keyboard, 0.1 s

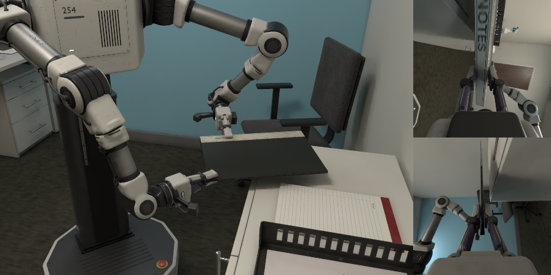R 17 578 907, 82 -2 57, 1 100 1, 6. L 76 568 1129, 12 26 -96, 1 -97 -26, 25. Camera 623, 0 45 89, 100 -1 0

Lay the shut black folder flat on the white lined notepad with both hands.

R> a1 x6 L> s1 x25
